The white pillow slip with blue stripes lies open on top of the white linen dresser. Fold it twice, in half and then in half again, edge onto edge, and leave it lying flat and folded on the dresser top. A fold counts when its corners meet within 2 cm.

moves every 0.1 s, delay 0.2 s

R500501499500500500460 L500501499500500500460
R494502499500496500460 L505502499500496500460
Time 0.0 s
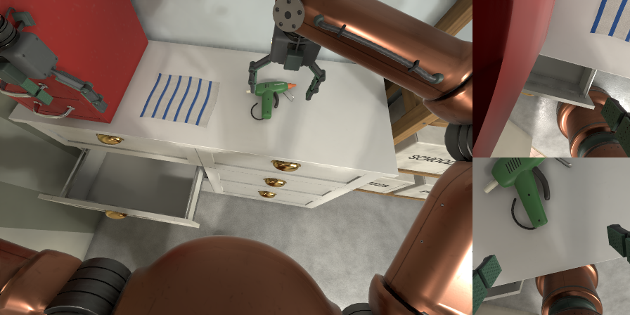C567 R529611344500600500598500482138e591560280 L396606332500600500598500482138e353572260

R483503498500489500460 L513503498500488500460
R468505498500479500460 L524505498500479500460
R455507497501469499460 L534508498501470500460
R446509496501463499460 L539512501501464499460
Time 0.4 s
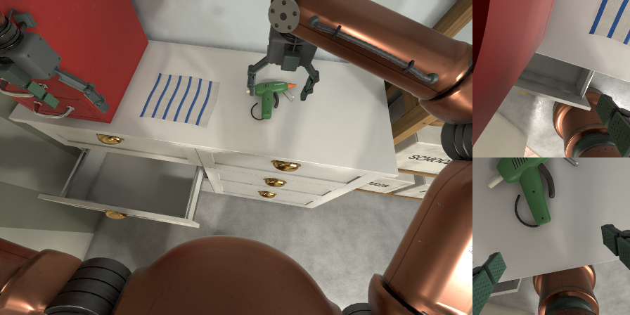C567 R525612344500600500600500492120e588561282 L399607332500600500600500493117e353571261

R441510495501460499460e460507517 L541515506501460499460
R440512495500459500460e457507516 L539518513500459499460
R440513495500459500460e456508515 L535520519500459499460e518484521
R441516495501459500460e456510514 L529524525500459499460e512489514
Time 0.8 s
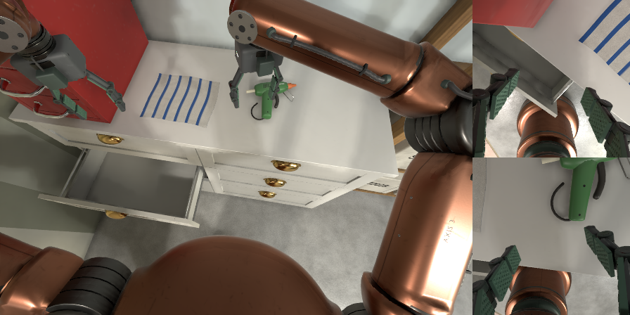C567 R504615342501600501591499541079e576563288 L414611334500600501591500541076e357567265

R441516495501459500460e456512512 L522526529501459499460e517487520
R442520494501459500462e455514511 L515530529501459499465e515492520
R444524496501460500500e455517510 L510534530501459499500e514495519
R448531496500460500500e459521509 L506538526502459499500
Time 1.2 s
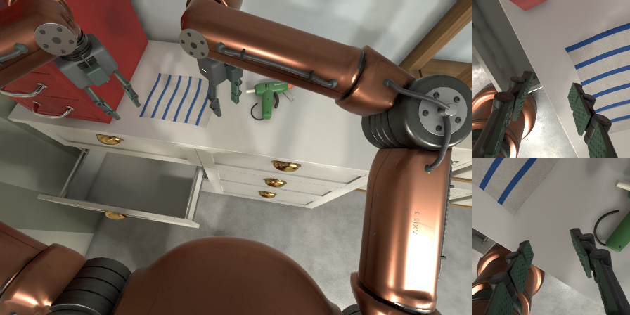C567 R487620342501600502567498574047e561568293 L421619342500600501568499574044e363563273

R453536496501459500500e464523508 L503540521502459499500
R464536496501467500500 L501536515502467499500
R478532498501480500500 L500530508501480499500
R490522499 L500519504
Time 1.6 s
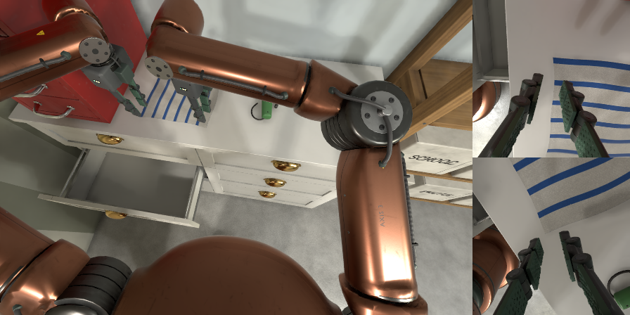C567 R471631341501600502528498596027e548575296 L423632349500600502529498596027e367563278

R497513499
R499505499500499501500 L501504500501499500500
hold
hold
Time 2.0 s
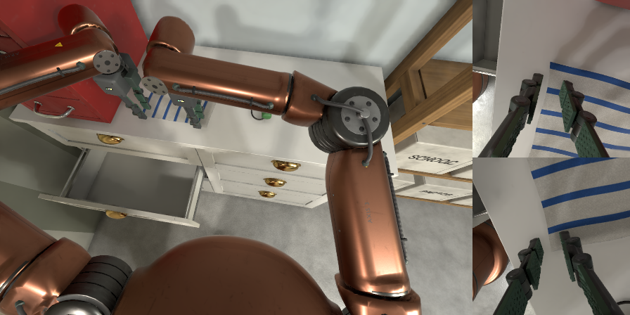C567 R468636341501600503521497598027e546579297 L423636351501600502521497598027e367564279

hold
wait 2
R501504500 L499504500
R501510500 L498509500500499500500
R501514500 L498513500
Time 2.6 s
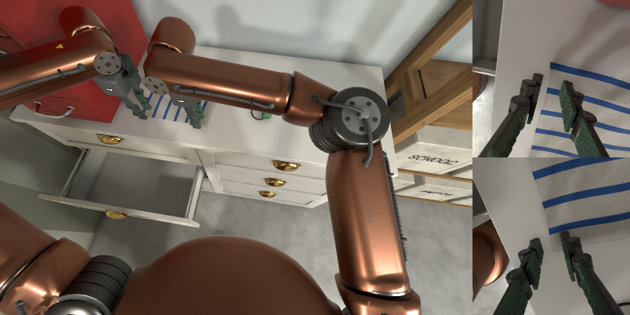C567 R468637341500600502521498598027e547579298 L423637351501600503521497598027e367565279

R501514500 L499513500
R501511500 L500510500
R501508500 L500507500
R500506500 L500506499
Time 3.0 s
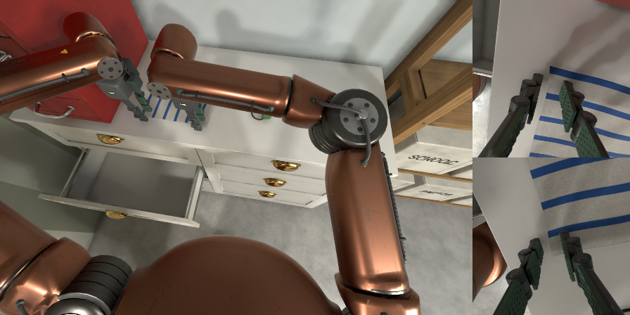C567 R468641341500600502521498598027e547581298 L422641351501600503520497598027e366566279

R500505500 L500505499
R500505499 L500505499
L500505500
L500505500499500500500
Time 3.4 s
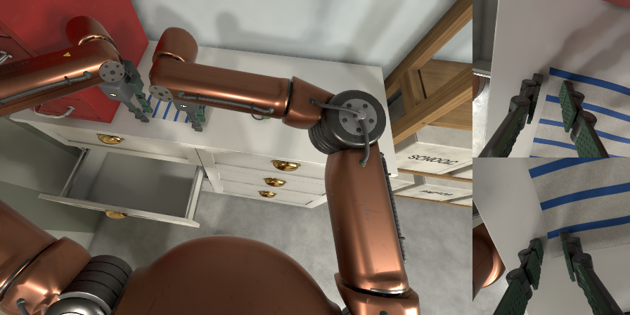C567 R468642341500600503521497598027e547582299 L422642351501600503520497598027e366566280

R500504500
L500504500
hold
hold
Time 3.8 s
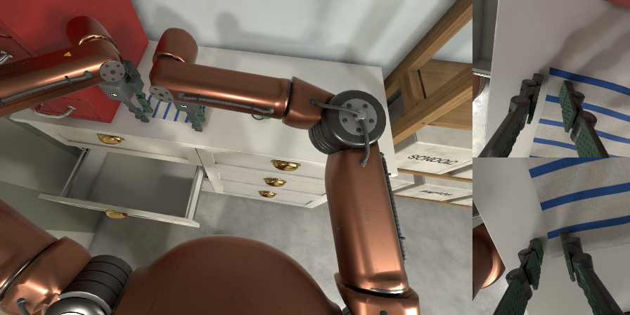C567 R468642341501600503521497598027e547582299 L422641351501600503520497598027e366566280

R500505501500499500494 L500504501500500500493
R501505503500499500487 L500504503500500500487
R501505504 L501505504
R501505504499500500487 L501505505499500500481
R501505504 L501505506
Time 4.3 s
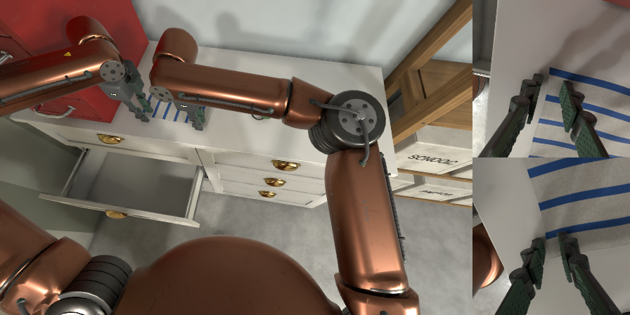C567 R468642342501600503520496598014e547582299 L422641352501600503520497598028e366566280

R501505504499500500495 L501506506500500500472
R501505505 L501506506
R501505505 L501506505
hold
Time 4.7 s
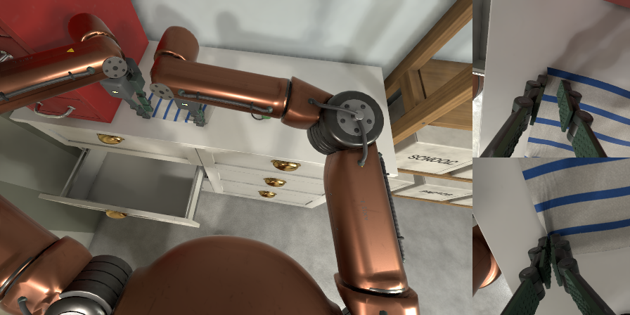C567 R469642344500600503520497598003e547583299 L422642354501600503520497598013e368566282

hold
hold
R499499494 L499499493
R497493485 L497493484
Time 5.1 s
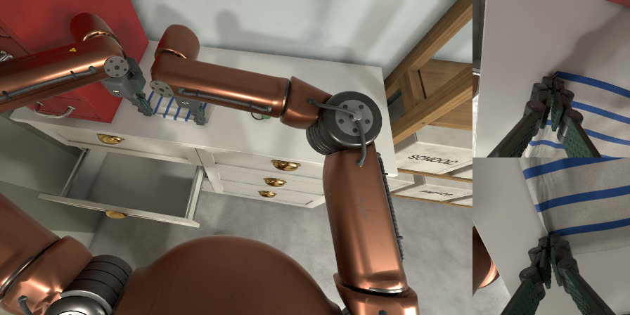C567 R469642344500600503520497598003e547583299 L423642354501600503520497598002e368566282

R495490471 L495489471
R493488460 L493487460
R492490453 L492490453
R492493452e507485496 L491493452
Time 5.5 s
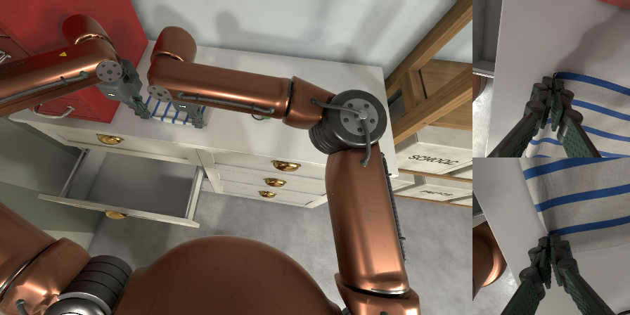C567 R467639337500600503520497598003e548581298 L421639346501600503520497598002e363567276

R492494455 L491494455
R493492461 L492492461498500500500
R497484478498501503500 L496484479495500501500
R501476498496501507500 L500476499491500502500
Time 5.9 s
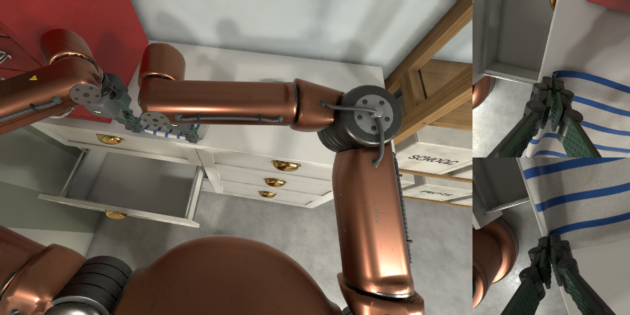C567 R464636322501600503520497598003e550576297 L418636332501600503520497598002e355572265

R506470520495501509500 L505470522488500503500e530471533
R510470537494501510500 L509470538486501503500e543464545
R512476547494501510500 L511477548487500503500
R512486553494500510500 L512486554487500503500
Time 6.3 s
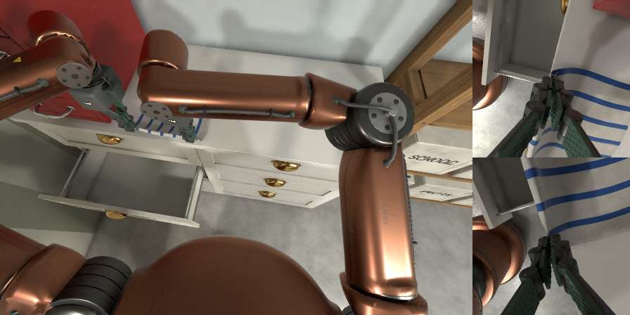C567 R465627325492600499521503598003e554575296 L419627335498600491520509598002e362565272

R513501555495500511500 L512501555488500503500
R512514553495501511500e500520506 L511514554488500503500
R511523544496501510500 L509522544488500502500
R508523532496501509500 L507524533489500502500
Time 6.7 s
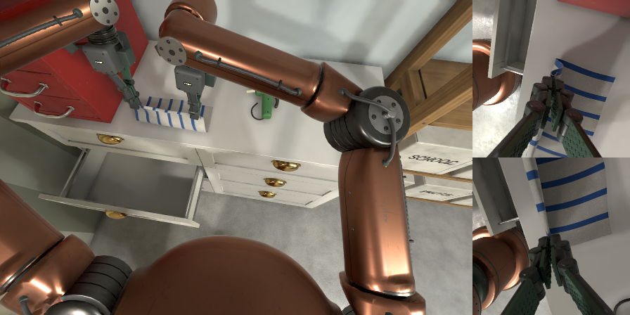C567 R470626344479597491521513597003e555581298 L423626355495596474519526594002e381560291

R505517518498501507500 L504518519493501502500
hold
R501504503
L499501500500500500500
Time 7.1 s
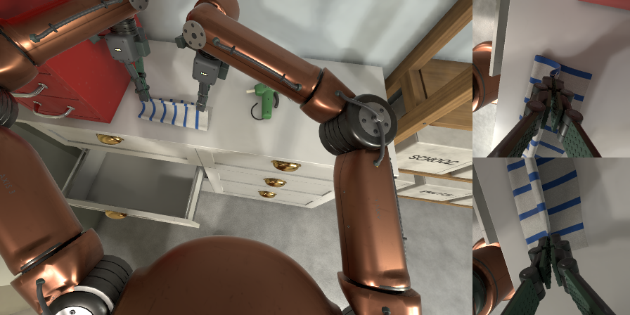C567 R471631351471595489520517596003e556586299 L425631361493594466520535592002e393563302

hold
hold
hold
hold
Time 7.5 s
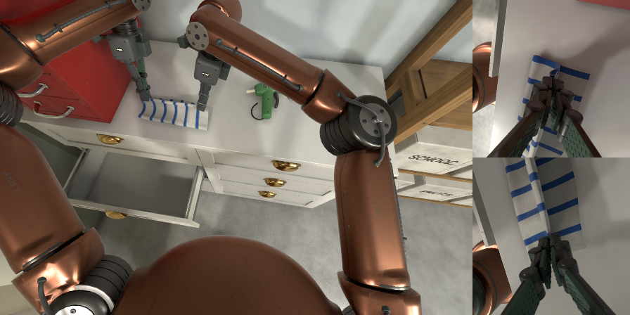C567 R472632351471595489520517596003e556587299 L424631361493594466520535592002e393564302

L500501499
R500500498 L500501498
L500501498
hold
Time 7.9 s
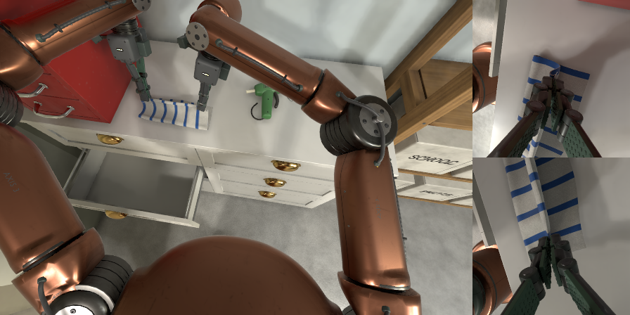C567 R472632351471595489520517596003e556587299 L424631361493594466519535592002e393564302

hold
hold
R502509506499499500500 L501508504500499500500
R504516511 L503516509
R505523516499499500500 L504522514
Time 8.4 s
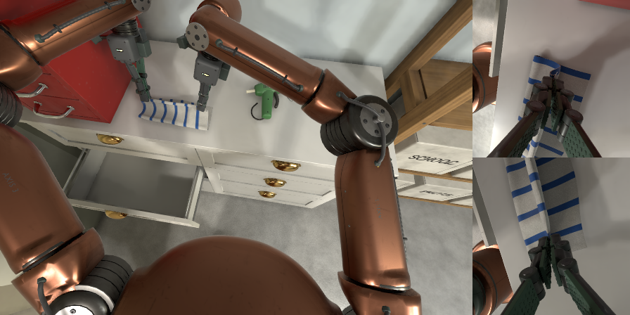C567 R472632351471595489520517596003e556587300 L424632361493594466519535592002e393564302

R504523517500499500517 L504523516500499500518
R503515512 L503514512
R501505508 L502505508
R501499505 L501499505e507498503
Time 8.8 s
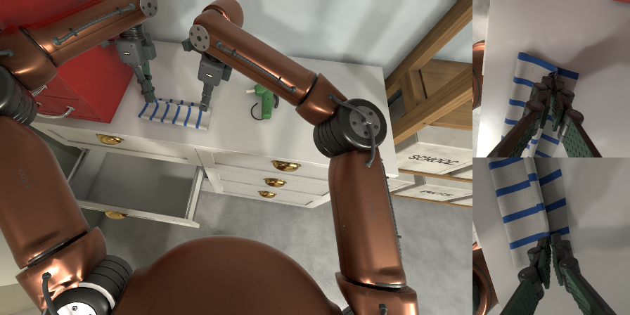C567 R473639356471595488519518597015e553591300 L426638366494594466518535592011e397568306

R501496505 L501496505e508496502
R501493507 L501493506
R501490508 L502490508
R502485509 L502485509
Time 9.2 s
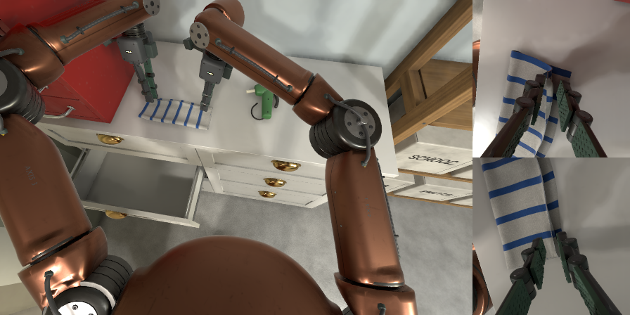C567 R473637358471595488519518597020e551590300 L426637368494594466518535592020e399567307

R502481508500499500515 L502480507501500500500
R502484504502493499500 L499477495503500500500
R501491499504485499500 L495476478505500500500
R501496493506474498500e491492497 L490476461507500499500
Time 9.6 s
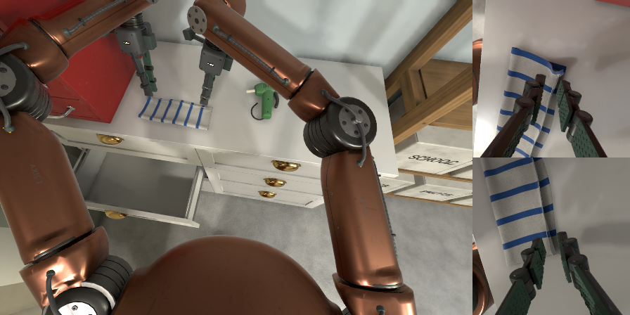C567 R474632361472595488517518597026e546587299 L427631370494594467518534592020e402566307

R501498489508466498500e493493498 L488477448508500499540e443477449
R502500487509461498500e496495498 L487479442509500498500e439484442
R502501487510459498500e499497499 L486480439509500498500e440492440
R502501487510458498500e501498500 L484482438509500498500e441502440
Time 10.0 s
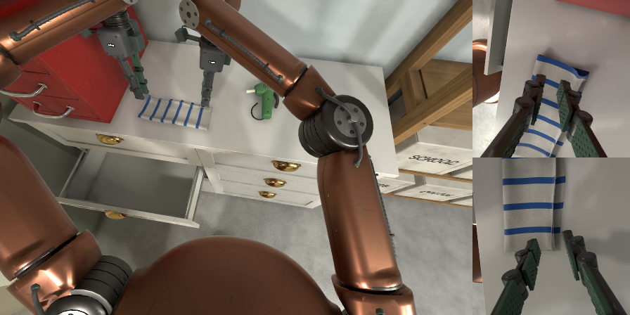C567 R474631358479597487478508597035e544586299 L422623353495597477519523595028e384559293

R502502488510458497500e503498500 L481483438509500498500e443512441
R502503488510458497500e505499500 L477485440509500498500e447521442
R502504488510459497500e507500501 L474485441509500498500e450531444
R502506489509458498500e509501501 L469486443508500498500e455538446
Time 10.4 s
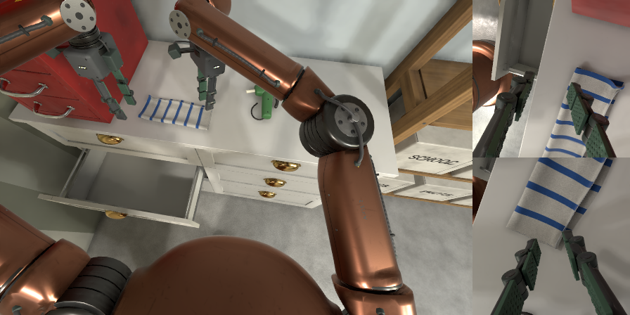C567 R475631355487599490440500580035e545586299 L416617336497599487519513597058e365562273

R502508490509458498500 L465487447508500498500
R502510493509458498500 L467489458506500499500
R501510494509461498500 L473492469505500499500
R501509496507472498500 L483495482
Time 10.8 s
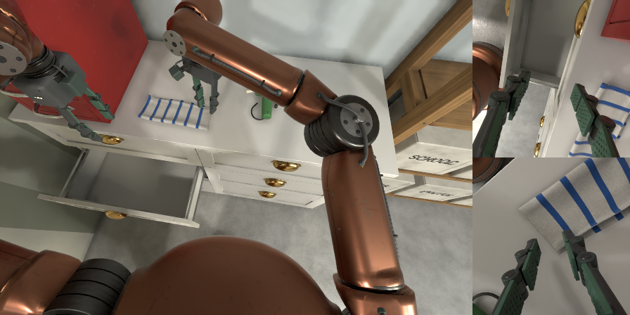C567 R475633351493600496410496543035e549587299 L406613319500600498520502598060e350575256

R501508498 L491498491
hold
R501503500500498500500
hold
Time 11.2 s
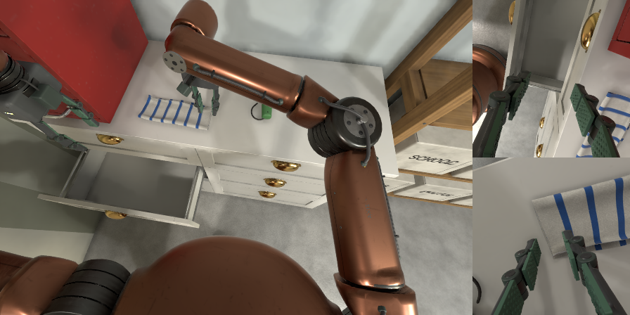C567 R475635350496600501402496520035e550589300 L401611314500600500520500598060e347580251

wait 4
L501501500
L501501501
hold
hold
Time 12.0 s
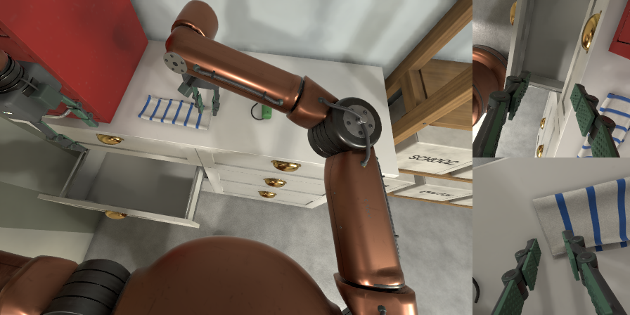C567 R476636350496600500402496519035e550589300 L401611314500600500519500598060e348579251

R500501500
hold
hold
R501505499500499500503
R502512497501497500500
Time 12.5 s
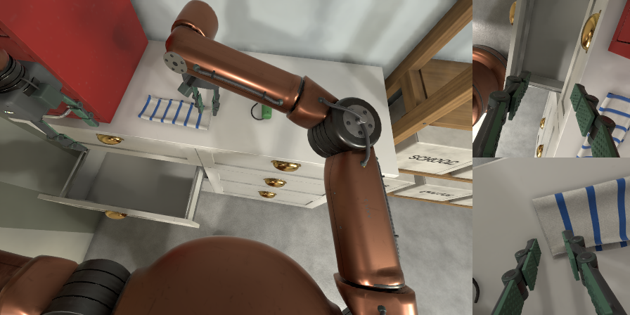C567 R475636351496600500402496519035e550589300 L401611315500600500519500598060e348579251

R502517496501496501500
R502519497
R501516499
R500512499
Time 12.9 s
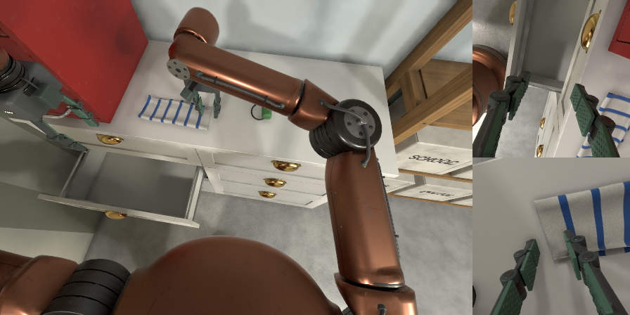C567 R476640350495600501401495516038e553591300 L401611315500600500519500598060e348579251

R500509500
R500508500
R500506500
R499505500
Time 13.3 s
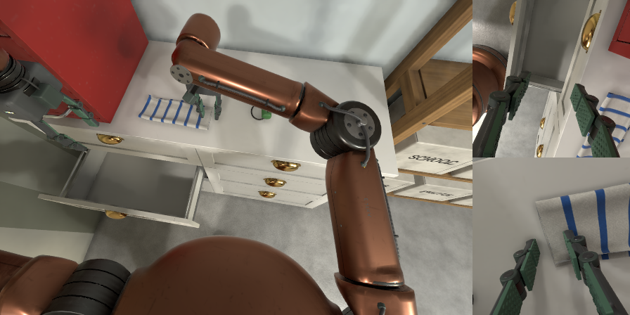C567 R476641350495600501401495516038e553592301 L401611315500600500519500598060e347579252

hold
hold
hold
R498505500500500500489
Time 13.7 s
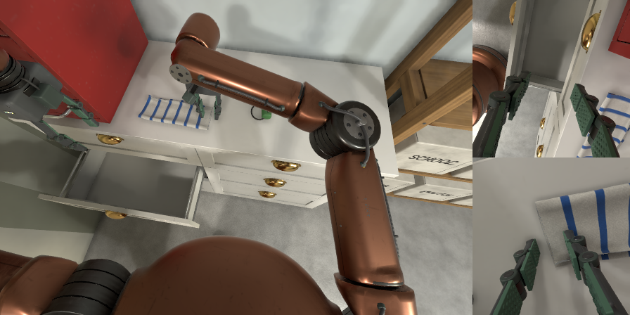C567 R476641350495600501401495516038e553592301 L401611315500600500519500598060e348579251

R495505500500500500479
R493505500
R491505501500500501464
R491506501
R492506501
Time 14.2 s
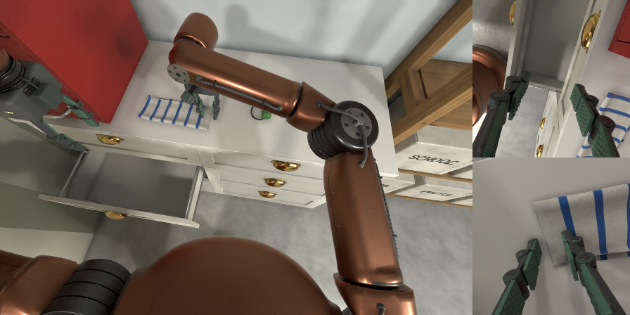C567 R474641350495600501401495516019e551592300 L401611315500600500519500598060e348579251

R493505500
R494505500
hold
hold
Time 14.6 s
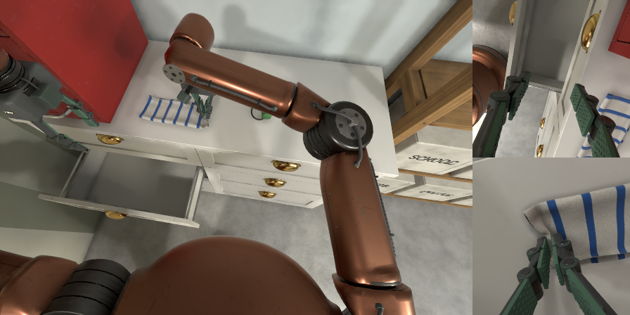C567 R472641350495600501401495516006e548592300 L401611315500600500519500598060e348579251

hold
R506498499
R514492498
R527487497
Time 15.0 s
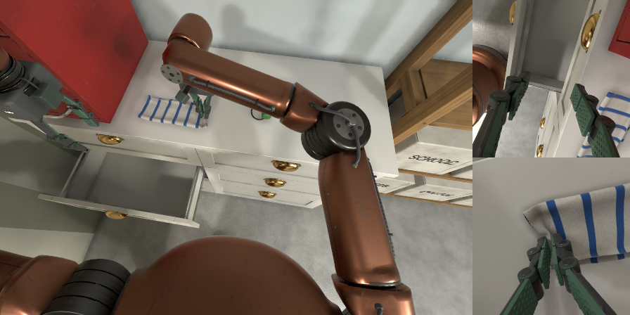C567 R472641350495600501401495516004e548592300 L401611315500600500520500598060e348579251

R537485495
R541488494e540492497 L501500499
R537490495500500500500
R522482497501500501500
